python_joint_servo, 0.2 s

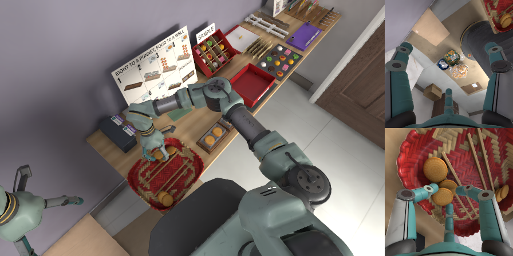R joints 86 15 -104 79 -108 104 79, 467 -68 33, -33 -6 -94, -62 77 17, 43, tips 0 -32 146, 20 12 144, -27 17 146. L joints 120 62 -96 120 -111 126 -74, 378 304 294, 0 0 -100, 0 -100 0, 142, tips 0 82 147, 71 -41 147, -71 -41 147. Torso joints 302. Base. Camera 109 100 873, 38 -37 -85, -63 -77 5
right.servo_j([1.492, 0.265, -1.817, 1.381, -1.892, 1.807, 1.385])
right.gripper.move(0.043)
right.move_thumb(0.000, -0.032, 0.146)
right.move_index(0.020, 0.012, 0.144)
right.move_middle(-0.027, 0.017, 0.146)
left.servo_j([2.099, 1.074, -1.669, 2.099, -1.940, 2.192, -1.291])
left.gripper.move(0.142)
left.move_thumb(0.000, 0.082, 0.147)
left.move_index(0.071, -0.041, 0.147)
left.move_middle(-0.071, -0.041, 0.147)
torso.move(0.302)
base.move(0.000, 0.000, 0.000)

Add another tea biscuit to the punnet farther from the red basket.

right.servo_j([1.495, 0.267, -1.817, 1.385, -1.891, 1.809, 1.386])
right.gripper.move(0.028)
right.move_thumb(0.000, -0.026, 0.145)
right.move_index(0.021, 0.013, 0.144)
right.move_middle(-0.022, 0.010, 0.144)
